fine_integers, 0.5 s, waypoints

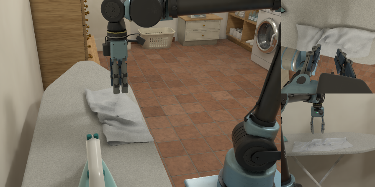R 432 435 1008, -1 -1 -100, 100 1 -1, 56. Camera -471 543 1409, 88 -18 -44, -20 -98 0
43162,43466,100770,-22066,-22290,217,5571

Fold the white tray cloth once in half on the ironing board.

43766,43872,100855,-22181,-22214,101,5571
